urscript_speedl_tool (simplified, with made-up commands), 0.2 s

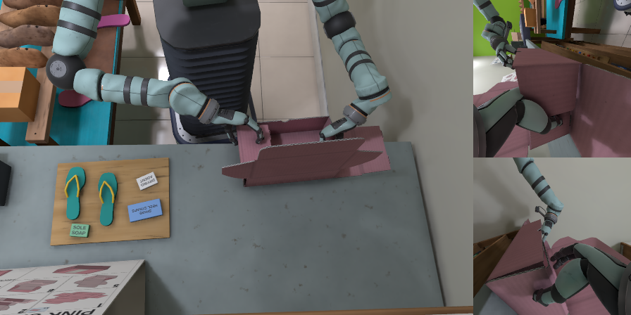R 60 903 375, 41 78 -47, 88 -47 -1, 56, tips 13 7 105, 18 81 106, 4 71 105. L 292 947 349, 7 71 -70, 100 0 10, 0, tips 14 -33 104, 18 -43 105, 2 -43 105. Base. Camera 981, 3 94 34, 100 -4 0

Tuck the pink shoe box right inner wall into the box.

right: speedl(in_tool([-0.011, 0.004, 0.022, 0.21, 0.06, -0.19]), a=5)
right: rq_move(136)
right: set_thumb([0.005, 0.003, 0.000])
right: set_index([0.002, -0.006, 0.004])
right: set_middle([0.000, 0.000, 0.000])
left: speedl(in_tool([0.000, 0.000, 0.000, 0.00, 0.00, 0.00]), a=5)
left: rq_move(255)
left: set_thumb([0.000, 0.000, 0.000])
left: set_index([0.000, 0.000, 0.000])
left: set_middle([0.000, 0.000, 0.000])
set_base([0.000, 0.000, 0.00])
